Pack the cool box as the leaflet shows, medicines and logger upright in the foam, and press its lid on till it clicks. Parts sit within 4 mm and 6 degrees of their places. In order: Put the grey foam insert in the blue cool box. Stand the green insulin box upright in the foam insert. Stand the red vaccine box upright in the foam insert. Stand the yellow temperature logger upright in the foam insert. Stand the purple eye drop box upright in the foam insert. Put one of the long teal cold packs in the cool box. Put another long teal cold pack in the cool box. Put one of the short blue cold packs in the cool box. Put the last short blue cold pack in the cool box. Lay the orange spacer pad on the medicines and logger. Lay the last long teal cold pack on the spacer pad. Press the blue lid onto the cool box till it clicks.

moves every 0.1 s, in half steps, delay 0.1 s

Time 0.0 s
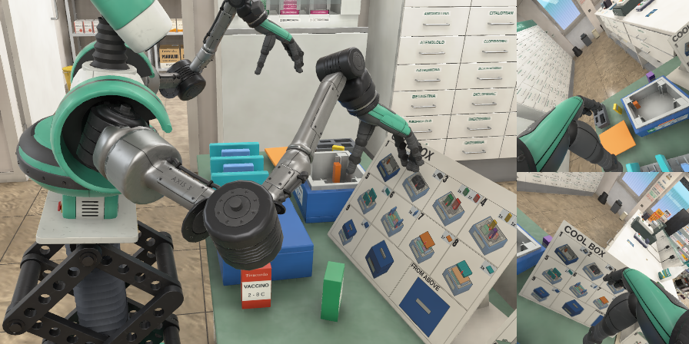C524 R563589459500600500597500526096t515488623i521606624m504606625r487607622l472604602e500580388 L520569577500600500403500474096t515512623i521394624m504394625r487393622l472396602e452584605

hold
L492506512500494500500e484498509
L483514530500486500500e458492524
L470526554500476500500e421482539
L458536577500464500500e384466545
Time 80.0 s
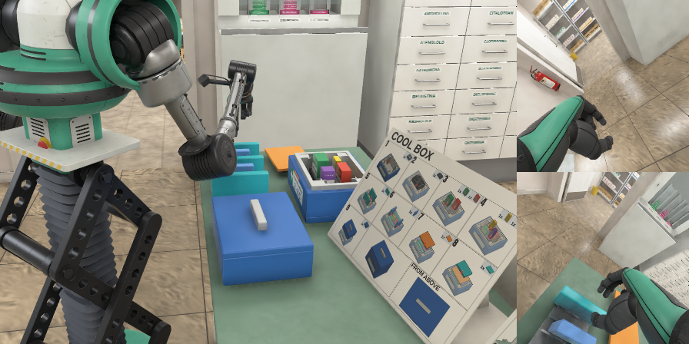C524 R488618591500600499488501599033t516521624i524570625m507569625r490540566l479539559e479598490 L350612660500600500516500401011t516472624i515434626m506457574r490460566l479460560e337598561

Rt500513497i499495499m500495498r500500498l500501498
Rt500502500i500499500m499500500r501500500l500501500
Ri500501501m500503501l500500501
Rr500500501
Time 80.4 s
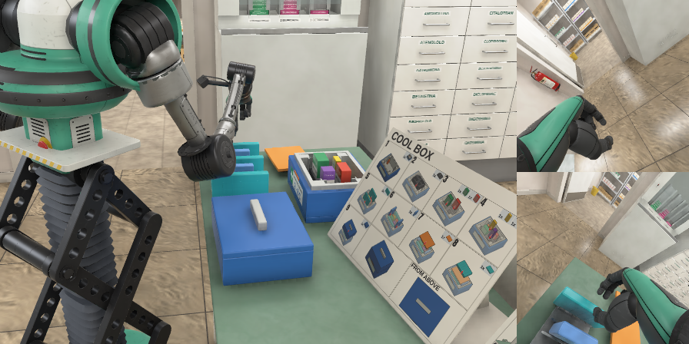C524 R488618591500600500488500599025t515527623i523568625m506567625r490540565l479539559e479598490 L350612660500600500516500401011t516472624i515434626m506457574r490460566l479460560e337598561

hold
hold
R499514498
R499528498t500499500
R501536497
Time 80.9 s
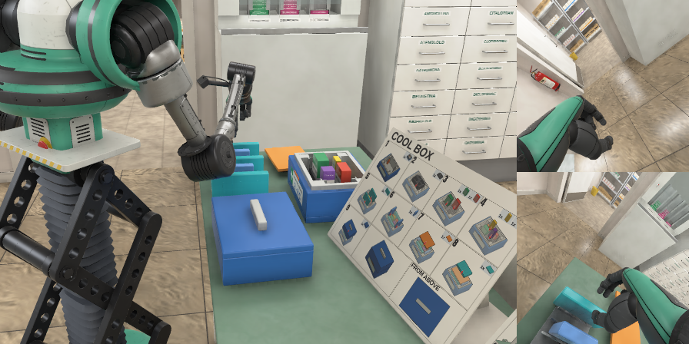C524 R488619591500600500488500599031t515524624i523570626m506570625r490540566l479539560e479598489 L350612660500600500516500401011t516472624i515434626m506457574r490460566l479460560e337598561

R502536499
R500532500
R500526500t500503500i500495500m500497500
R499516498t500505500i500493500m500495500
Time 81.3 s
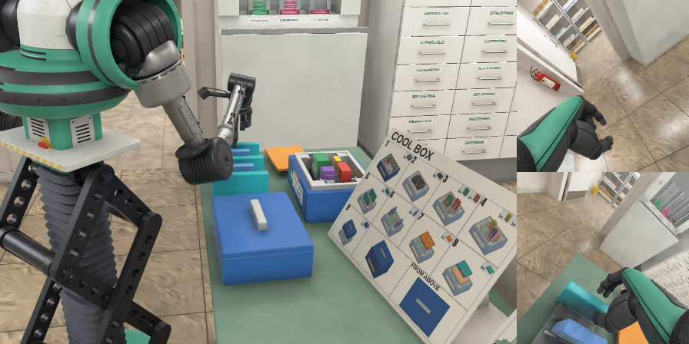C524 R488626590500600500488500599032t515523624i523570626m506570625r490540566l479539560e478599487 L350612660500600500516500401011t516472624i515434626m506457574r490460566l479460560e337598561

Ri500493500m500494500
R500502500t500504500i500493499m500494500
Rt500504500i500493499m500494500
Rt500504500i500498500m500494500
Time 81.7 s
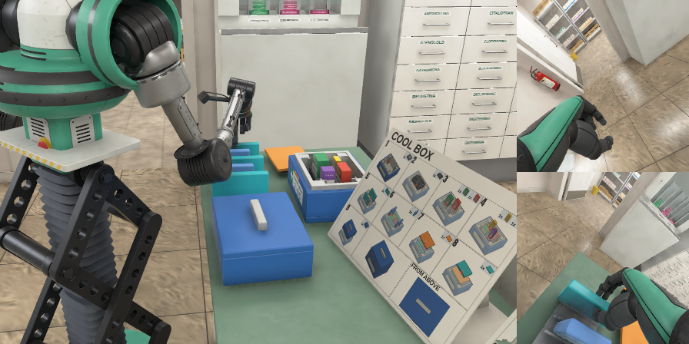C524 R488628590500600500488500599020t515528624i524562626m506564626r490540566l479539560e477600487 L350612660500600500516500401011t516472624i515434626m506457574r490460566l479460560e337598561

Rt500499500m500494500
Rt500506498i499496498m500497498
Rt501518495i498490497m499493496r500500498l500500498
Rt503530489i498487495m499489494r500500497l501500497
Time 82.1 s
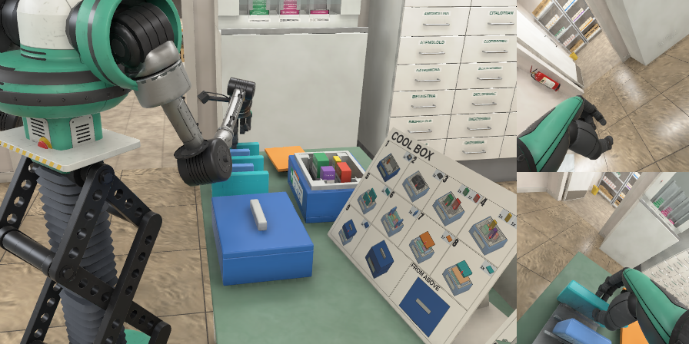C524 R488628590500600500488500599017t515527625i524560626m507559626r490540566l479539560e477600487 L350612660500600500516500401011t516472624i515434626m506457574r490460566l479460560e337598561

Rt503531488i498485495m499487494r500500497
R500494500i498484494m499486493r500500497l501501497
R500474500i497484494r500500497
R500446500r500500497l500500498
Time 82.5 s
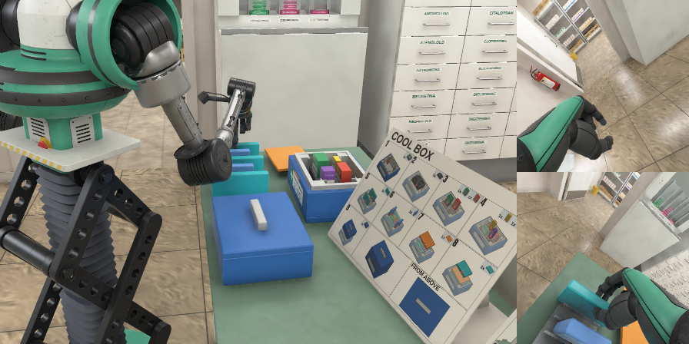C524 R488628590500600500488500599014t515530624i524559626m506560625r490540562l479539556e477600487 L350612660500600500516500401011t516472624i515434626m506457574r490460566l479460560e337598561

R502414499r500500497l500500498
R505390497500504500500e515486533
R525386488498514501500r500501498l500501498
R552400478496526502500
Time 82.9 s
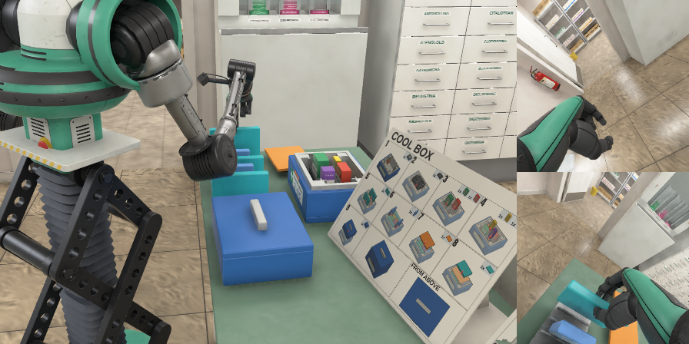C524 R488613590500600500489500599014t515530624i524559626m506560625r490540559l479540554e480598490 L350612660500600500516500401011t516472624i515434626m506457574r490460566l479460560e337598561

R580432468494540501500
R600462458495550503500r499501499l500501499
R608482452493554503500
R609490450493556503500
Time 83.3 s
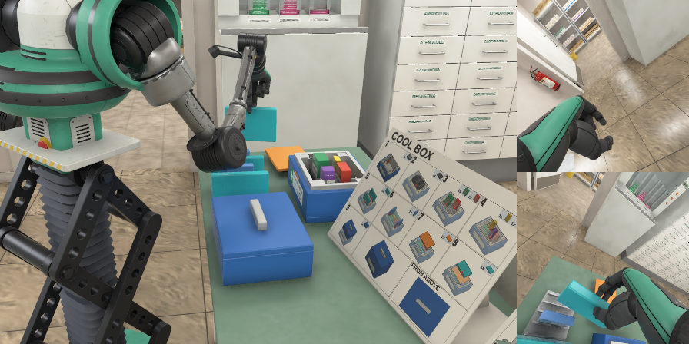C524 R506597582498600497521503598014t515530624i524559626m506560625r490541557l478541552e486594492 L350612660500600500516500401011t516472624i515434626m506457574r490460566l479460560e337598561

R612492453495558504500r500501499l500500499
R612492453495558504500
R612492453495558504500
R612492453495558504500
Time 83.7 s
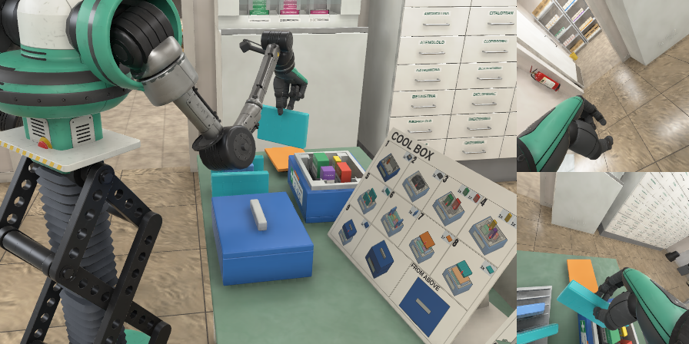C524 R526596574493600495554508584014t515530624i524559626m506560625r490542556l478542551e490593490 L350612660500600500516500401011t516472624i515434626m506457574r490460566l479460560e337598561

R612494453495558504500
R613496450496558506500
R613494450498558505500
R610494452500556504500
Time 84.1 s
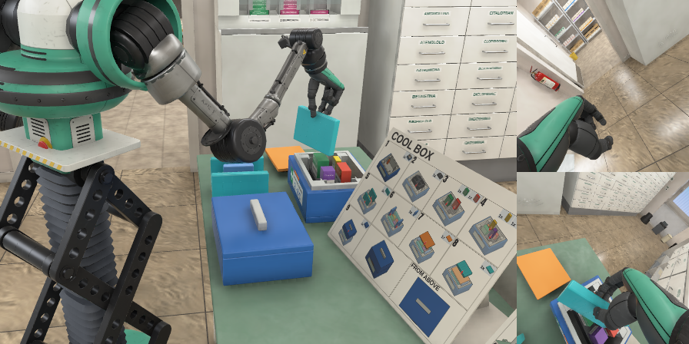C524 R553596562485599498586514550014t515530624i524559626m506560625r490542556l478541551e497587492 L351612660500600500516500401011t516472624i515434626m506457574r490460566l479460560e337598561

R604500452500552504500
R591510458500546504500
R560524472499532503500
R529534487500516500500
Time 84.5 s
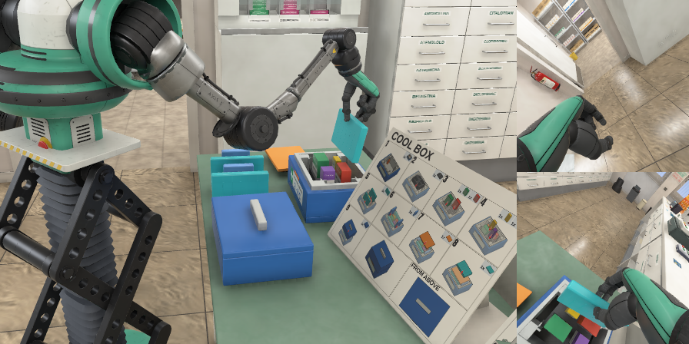C524 R571596554481598503596518520014t515530624i524559626m506560625r490542556l478541551e502582494 L351612660500600500516500401011t516472624i515434626m506457574r490460566l479460560e337598561

R509526496499506498500
R502510499
hold
hold
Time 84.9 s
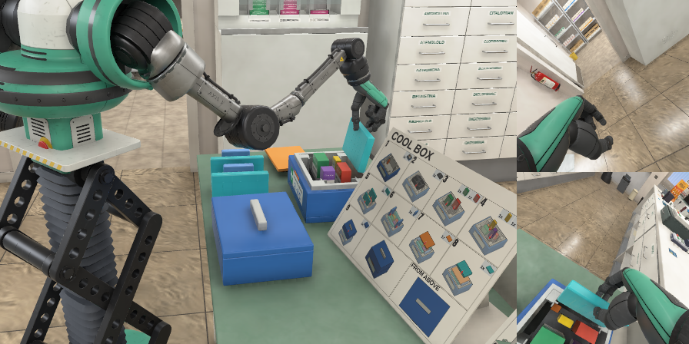C524 R575602552481598504598518512014t515530624i524559626m506559625r490542556l478541551e501582494 L351612660500600500516500401011t516472624i515434626m506457574r490460566l479460560e337598561

R500498500
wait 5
R498496501
hold
hold
hold
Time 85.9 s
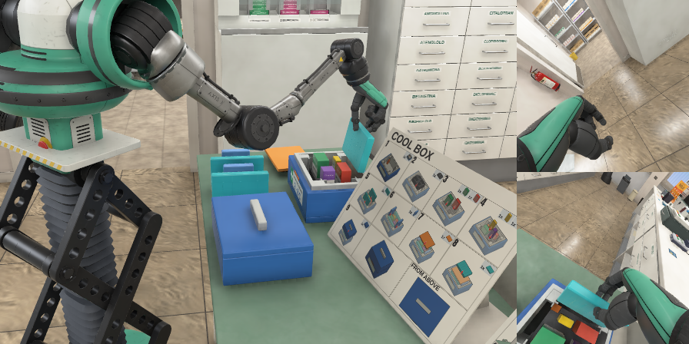C524 R575602552482598504598518513014t515530624i524559626m506559625r490542556l478541551e501582494 L351612660500600500516500401011t516472624i515434626m506457574r490460566l479460560e337598561

R501498497503502501500
R501498497503502503500
R502502499503502503500
R500504500
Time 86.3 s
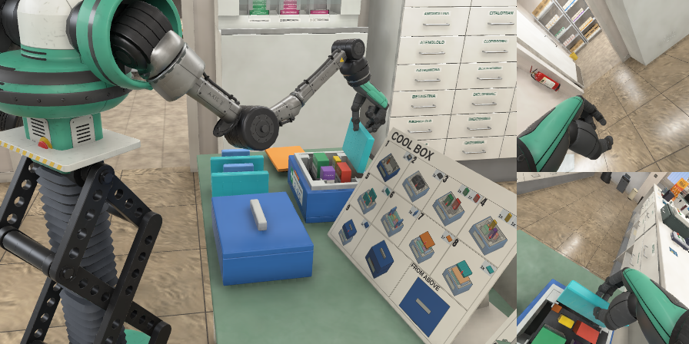C524 R575602552481598506598519512014t515530624i524559626m506559625r490542556l478541551e501582493 L351612660500600500516500401011t516472624i515434626m506457574r490460566l479460560e337598561

R498508501
R498508501
R503504501
R504502500
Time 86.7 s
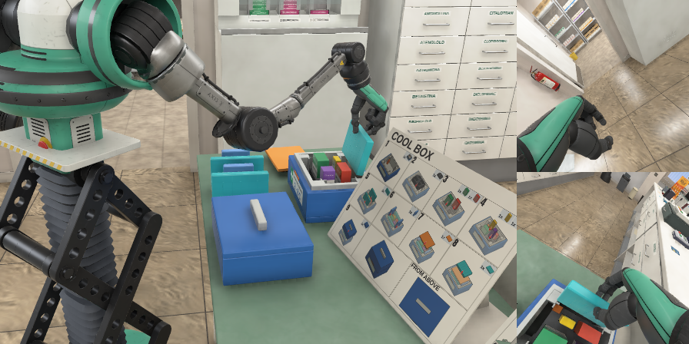C524 R575604552480598506598519512014t515530624i524559626m506559625r490542556l478541551e501583493 L351612660500600500516500401011t516472624i515434626m506457574r490460566l479460560e337598561

R499500498500500496500
R492502497501500493500
R489502494500500491500
R490500492500500491500
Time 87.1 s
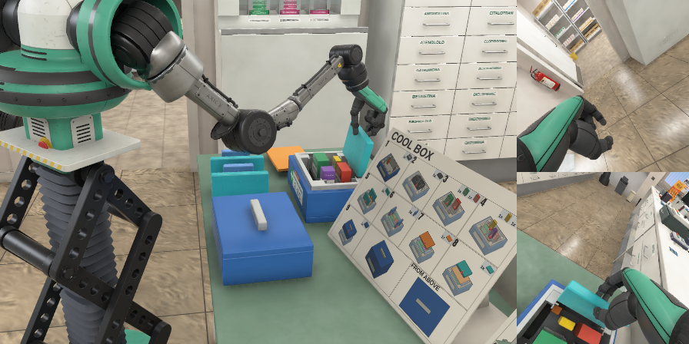C524 R575605552484598507598515512014t515530624i524559626m506559625r490542556l478541551e500584492 L351612660500600500516500401011t516472624i515434626m506457574r490460566l479460560e337598561

R488506499495498489500
R488516508491498489500
R486522509491500489500
R485520507497500488500
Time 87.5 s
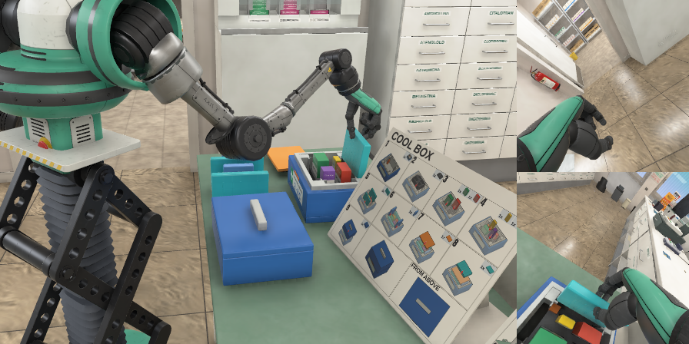C524 R573607552491600502599508512014t515530624i524559626m506559625r490542556l478541551e497587490 L350612660500600500516500401011t516472624i515434626m506457574r490460566l479460560e337598561

R487520501499500489500
R491522500501500493500
R496514500
hold
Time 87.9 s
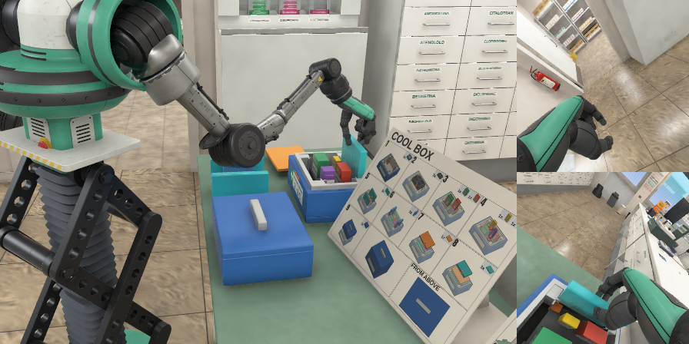C524 R571612553498600502599502512014t515530624i524559626m506559625r490542556l478541551e494590488 L350612660500600500516500401011t516472624i515434626m506457574r490460566l479460560e337598561

hold
hold
R499520498
R499540498
R499552498t504529488i497483493r500501500
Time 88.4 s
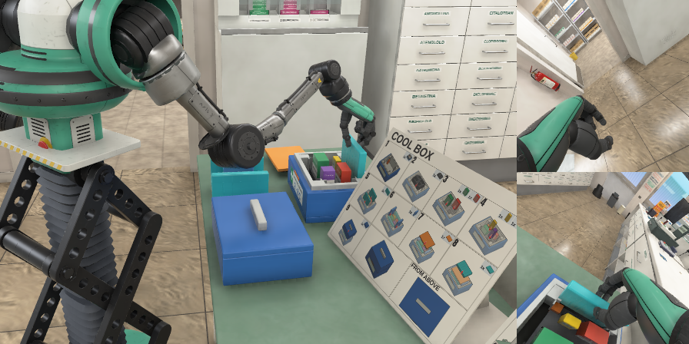C524 R571614553498600502599502512014t515530624i524559626m506559625r490542556l478541551e493591487 L351612660500600500516500401011t516472624i515434626m506457574r490460566l479460560e337598561

R500546500
R500532500
R498518501t503522492i498487495m500490495
Rt501508498i499496499m500496499
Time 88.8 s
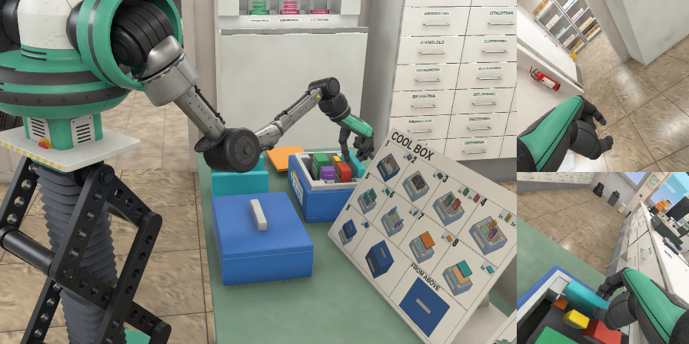C524 R571624553498600502599502512014t515530624i524559626m506560625r490543556l478541551e491593486 L351612660500600500516500401011t516472624i515434626m506457574r490460566l479460560e337598561

R497502499t500499500i500501500m500501500
Rt500499500
R500500500t500499500i500502500m500502500
R500496500t500498500i500502500m500502500
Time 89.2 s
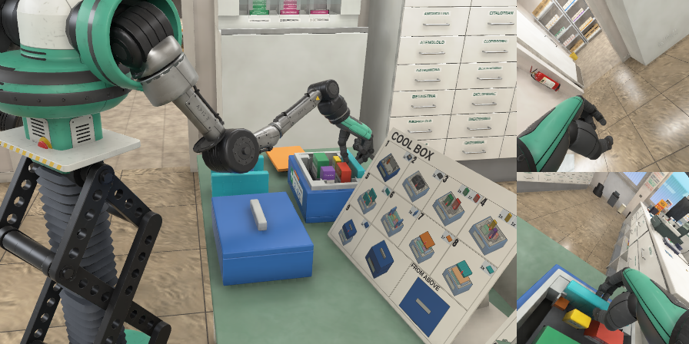C524 R571625553498600502599502512019t515528624i524561626m506562626r490543556l478541551e491593486 L350612660500600500516500401011t516472624i515434626m506457574r490460566l479460560e337598561

R498490501t500495500i500507500m500506500r500499501l500499501
R494472501500496500500t500496500r500500503
R486456502499490498500t500499500i500504500r500499504l501498505
R459460506499474498500t500502500l501499504
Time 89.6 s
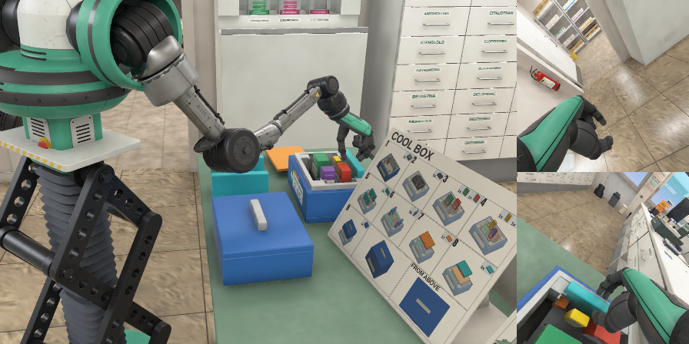C524 R570621553498600502599502514029t515524624i524568626m506567626r490542558l478540552e491593486 L350612660500600500516500401011t516472624i515434626m506457574r490460566l479460560e337598561

R427472509500458500500t500499500i500502500m500502500r500497504
R407486512498448501500m500503500r500498504l500501503
R398494514498442501500
R395498516500438500500r500500502l500500502
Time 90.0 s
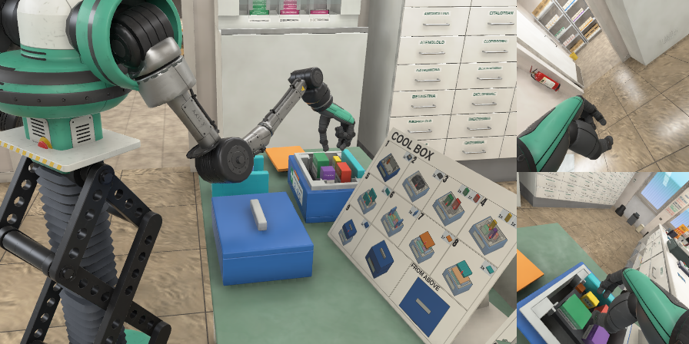C524 R555616555499600500590501543031t515524624i524570626m506570626r490540563l478540557e488596479 L350612660500600500516500401011t516472624i515434626m506457574r490460566l479460560e337598561

R395498516500438500500r500500502l500500501
R397500515500438500500
R397500515501438502500l501500501
R397500515501438502500
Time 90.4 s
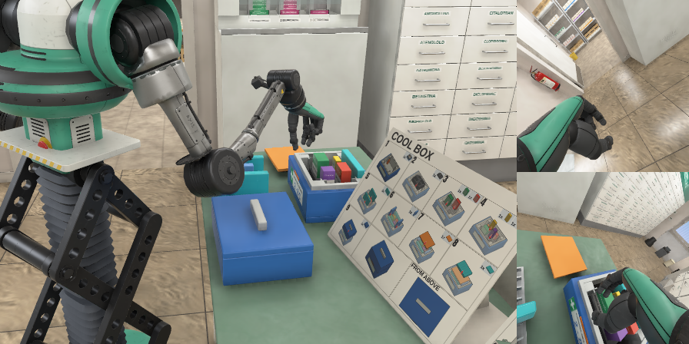C524 R533615558500600500563500578032t515523624i524570626m506570626r490540566l478540558e483598470 L350612660500600500516500401011t516472624i515434626m506457574r490460566l479460560e337598561

R396502513498440501500l500499501
R396500513500440500500l500499501
R397500515501440502500
R403500514501442502500
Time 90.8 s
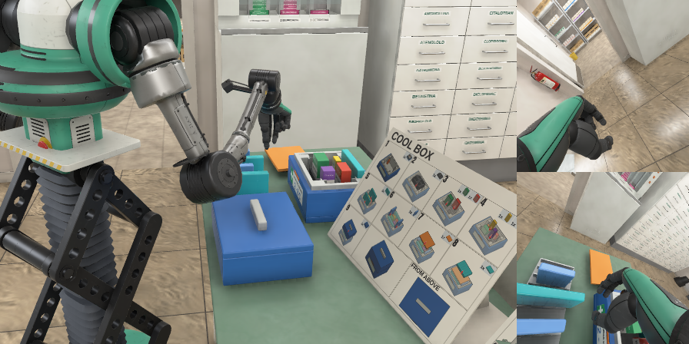C524 R508615562501600499518500598032t515523624i524570626m506570626r490540566l479539560e483598463 L350612660500600500516500401011t516472624i515434626m506457574r490460566l479460560e337598561

R413500512500448500500
R438506509500462500500
R463514506501478502500
R484514503501490502500
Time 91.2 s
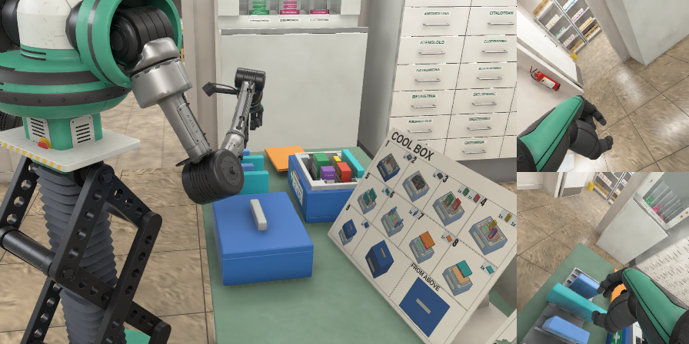C524 R495616564501600500491501600032t515523624i524570626m506570626r490540566l479539560e484597463 L350612660500600500516500401011t516472624i515434626m506457574r490460566l479460560e337598561

R492506502
hold
hold
R500500500
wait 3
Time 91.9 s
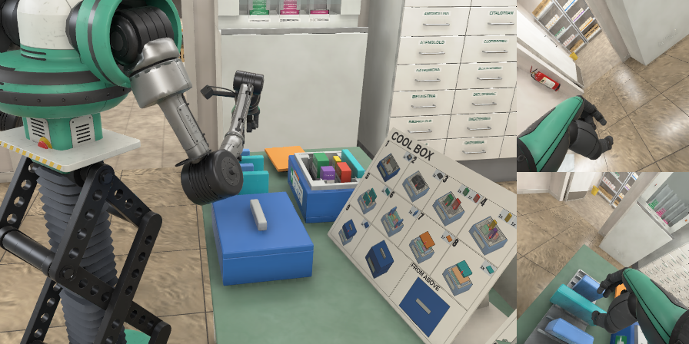C524 R493617564501600500489500599032t515523624i524570626m506570626r490540566l479539560e483597463 L350612660500600500516500401011t516472624i515434626m506457574r490460566l479460560e337598561

R500514500498498501500
R499528498
R501538497
R502538499
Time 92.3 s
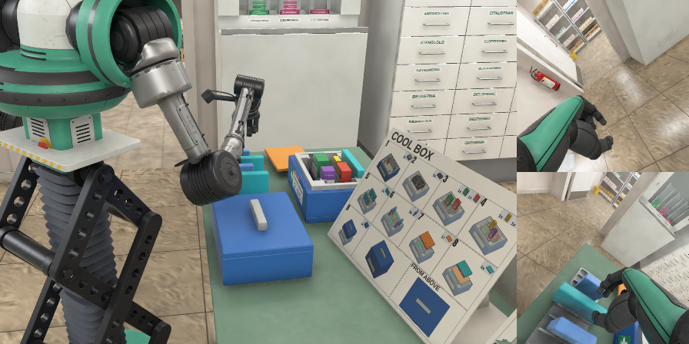C524 R493622564500600499488501599032t515523624i524570626m506570626r490540566l479539560e482598462 L350612660500600500516500401011t516472624i515434626m506457574r490460566l479460560e337598561

R500534500
R498528501t500503500i500495500m500496500
R500516500t500505500i500493500m500494500
R500506500t500505500i500493500m500494500
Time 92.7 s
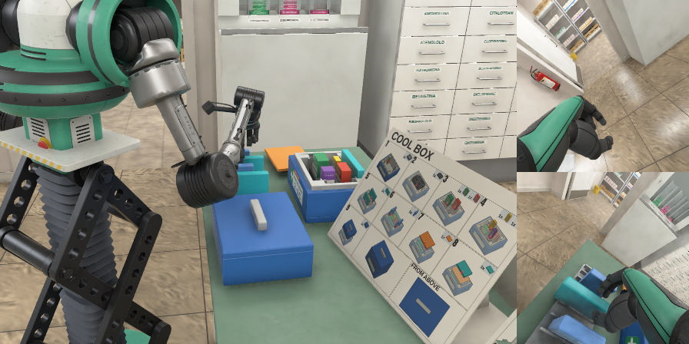C524 R493628564500600499488501599028t515525624i524567626m506568626r490540566l479539560e481598461 L350612660500600500516500401011t516472624i515434626m506457574r490460566l479460560e337598561

Rt500505500i500493499m500494499
R500500500t500504500i500493499m500494499
Rt500499500i500498500m500495500
Rm500498500
